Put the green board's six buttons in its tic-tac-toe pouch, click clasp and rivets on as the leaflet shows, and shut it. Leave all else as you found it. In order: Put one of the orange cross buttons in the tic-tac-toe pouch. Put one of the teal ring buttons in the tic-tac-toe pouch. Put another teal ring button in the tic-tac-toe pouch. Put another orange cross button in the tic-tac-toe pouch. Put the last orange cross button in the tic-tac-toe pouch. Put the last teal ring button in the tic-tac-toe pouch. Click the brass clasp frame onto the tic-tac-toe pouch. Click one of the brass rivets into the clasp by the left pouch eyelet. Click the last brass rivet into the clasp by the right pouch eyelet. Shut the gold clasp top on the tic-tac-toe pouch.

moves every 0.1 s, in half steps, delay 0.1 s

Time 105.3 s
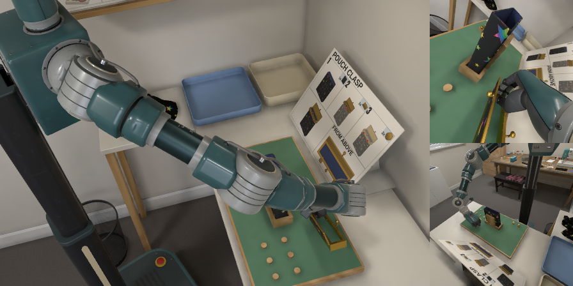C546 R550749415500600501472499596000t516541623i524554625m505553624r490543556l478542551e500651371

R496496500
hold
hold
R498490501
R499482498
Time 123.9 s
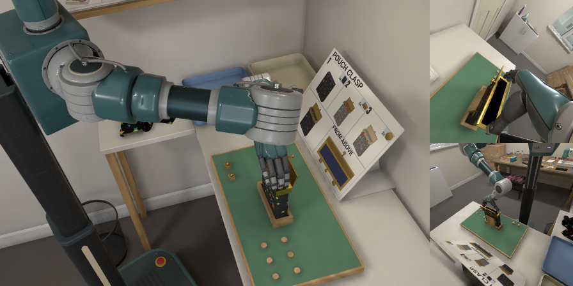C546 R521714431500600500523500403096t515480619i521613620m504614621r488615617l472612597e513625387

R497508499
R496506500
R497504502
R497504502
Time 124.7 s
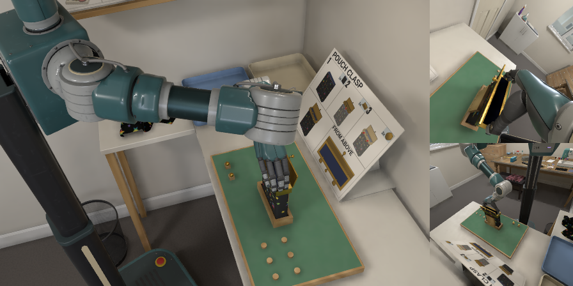C546 R521717431500600500523500403096t515480619i521614619m504615620r488615617l472612597e513626388

R497510499m500497501
R497512499m500497502
hold
R496512500t501501501i501499501
Rm501496502
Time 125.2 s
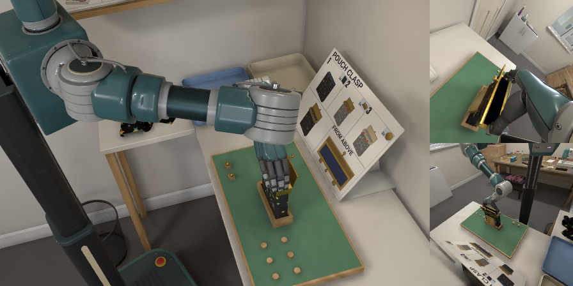C546 R521717431500600499523499403096t514480618i521614619m504616620r488615617l472612597e513626388

hold
Rt502501500
hold
Rm500495502
R497512499t501501501m500495503
R497508499
R497502499t501502501m500494503
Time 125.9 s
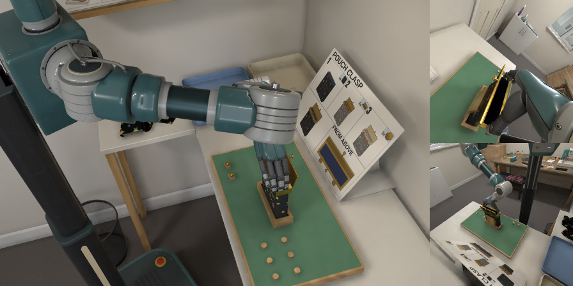C546 R521717431500600499523499403096t515480619i521614620m504615621r488615617l472612597e513626388

R497496499i500499500
R497486499i500499500
R496476500t501501500e501482493
R495468503i500501500m501497501
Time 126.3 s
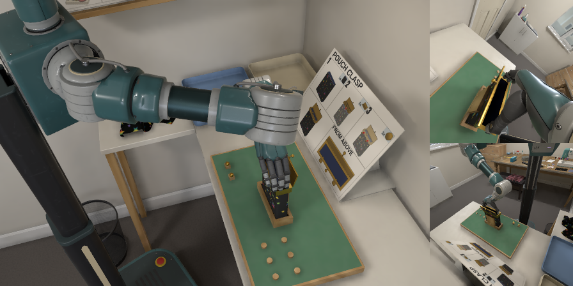C546 R522715431500600500523500403096t516481619i521612620m504611623r488615617l472612597e513626387

R495468503t499499500m501501499
R496472500m500503498
R497476499m500504498
R497484499
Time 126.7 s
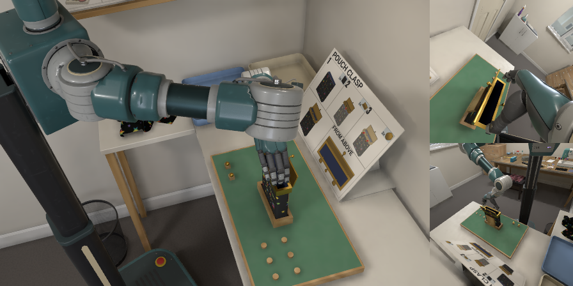C546 R521709431500600500523500403096t515481619i521613620m504612622r488615617l472612597e513622386

R498492501
hold
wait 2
R496502500t500498499i500501499m500502499r500501499l500501499
R497506499t500494496i500507495m500507495r500507495l500506495
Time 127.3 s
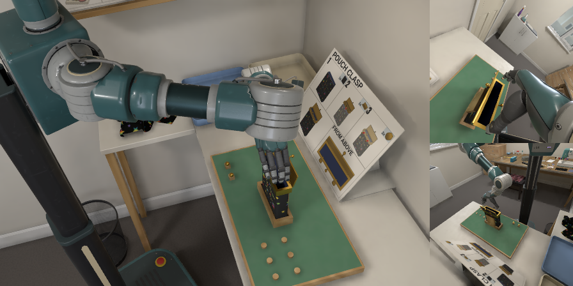C546 R521708431500600500523500403096t515481619i521613620m504614621r488615617l472612597e513621385

R497510499t502488492i500513490m500512491r500508494l499508492
R498512501t499486489i500514488m500511490r500511491l498511489
R498514501t500491492m500510492r500509493l498508491
R497516499t499496495r500508494
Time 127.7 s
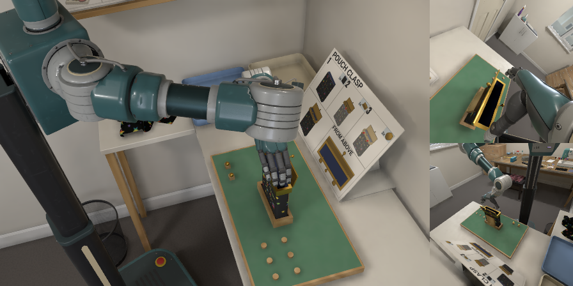C546 R521710431500600500523500403096t516468612i521625611m504625613r487623611l471620589e513622386

R496516500
R496516500t500499499
R496514500
R496514500
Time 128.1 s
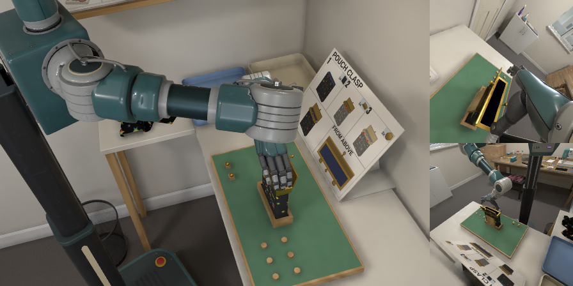C546 R521713431500600500523500403096t515464607i522629607m504631608r487631605l470623586e513624387

R496516500
R496516500
R497514499
R497514499
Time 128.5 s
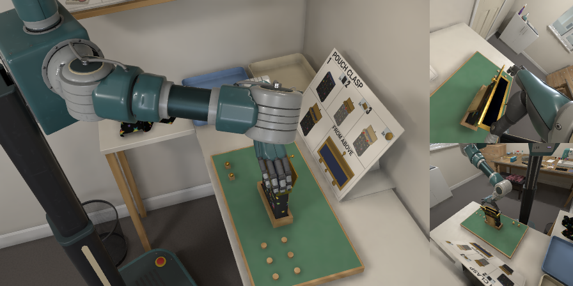C546 R521716431500600500523500403096t515464607i522629607m504631608r487631605l470623586e513625388

R497516499
R496516500
R496514500
R497510502
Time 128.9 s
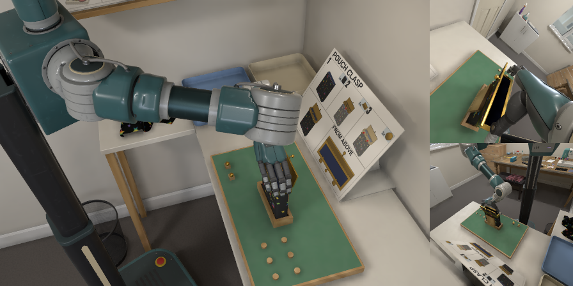C546 R521720431500600500523500403096t515464607i522629607m504631608r487631605l470623586e512627388

R498508501
R498506501
hold
hold
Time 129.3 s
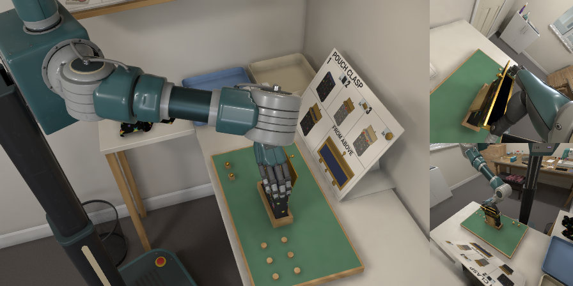C546 R521722431500600500523500403096t515464606i522629607m504631608r487631605l470623586e512628389

Rt500500499
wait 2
Ri500495505m500494505r500493505l502495506
Rt500501501i500489509m500488509r500488510
Ri500489509m500488510r500488509l501495505
Rt500503503i500501499m500501499r500497502l500499501
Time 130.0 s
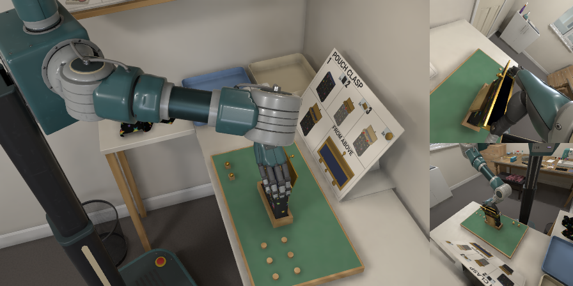C546 R521722431500600500523500403096t515463605i521625611m504625613r487625610l471619591e512628389

Rt500506505i499501498m500503496
Rt500508506i499499499m500502496
Rt500504503m500501499
Ri500497502
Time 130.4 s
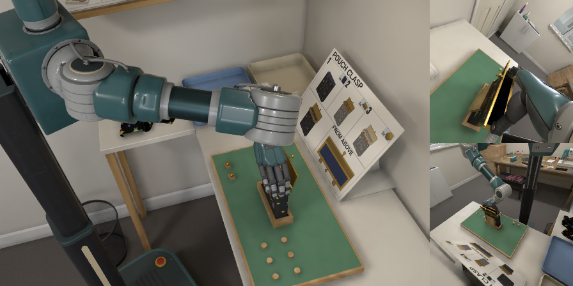C546 R521722431500600501523501403096t515465607i521625611m504625612r487622612l472617593e512628389

Rt500502501m500499500
Rt500502501m500499500
hold
Rt500502502
R496500500
R496498500t500502501i500497502
Rt500502501i500496502r500499501
R497496499
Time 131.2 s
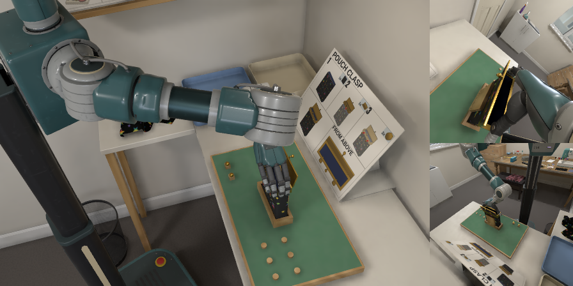C546 R521721431500600501523501403096t515465607i521624612m504624612r487622612l472617593e512628389

hold
R498496501t500502502
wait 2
R496498500
hold
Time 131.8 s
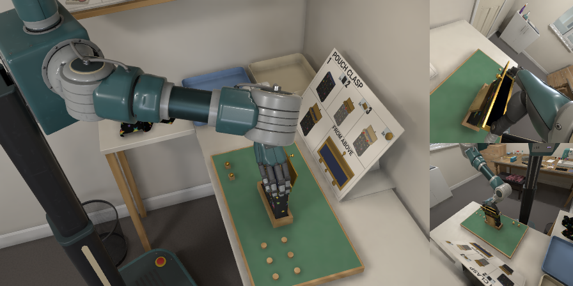C546 R521721431500600500523500403096t515465608i521622612m504624612r487621613l472617593e512628389

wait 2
R498500501i500499501
R498502501t500500499i500501500l500501500
R497504502t500499499i500501499m500501499r500501499l500501499
Rt500499499i500501498m500502498r500502498l500502498
Ri500501498m500503498r500503498
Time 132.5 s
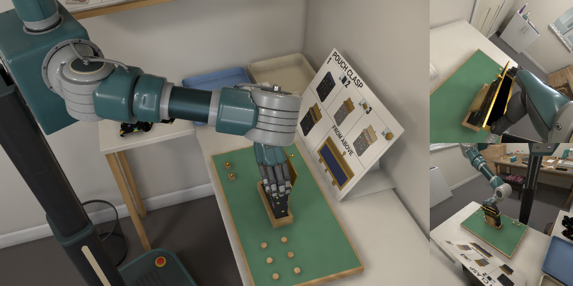C546 R521721431500600500523500403096t515464606i521624612m504624612r487621613l472617592e512628389

Ri500501499
hold
hold
R497494499
